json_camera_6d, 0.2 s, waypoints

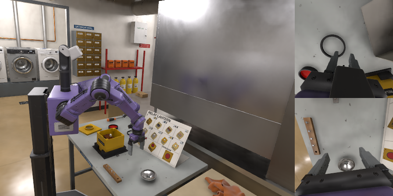R -73 338 1242, -8 95 29, 68 -16 72, 93. L -125 275 1695, -8 96 28, 16 29 -94, 36. Base. Camera 809, 8 -96 -28
{"right": {"position": [-0.073, 0.338, 1.242], "rotation": [-0.731, -0.252, 0.634, 0.677, -0.158, 0.719], "gripper": 0.093}, "left": {"position": [-0.125, 0.275, 1.695], "rotation": [0.984, 0.027, 0.176, 0.161, 0.286, -0.945], "gripper": 0.036}, "base": [0.000, 0.000, 0.000]}

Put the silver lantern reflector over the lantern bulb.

{"right": {"position": [-0.027, 0.376, 1.201], "rotation": [-0.829, -0.213, 0.517, 0.554, -0.193, 0.810], "gripper": 0.093}, "left": {"position": [-0.125, 0.275, 1.695], "rotation": [0.984, 0.028, 0.176, 0.161, 0.285, -0.945], "gripper": 0.036}, "base": [0.000, 0.000, 0.000]}
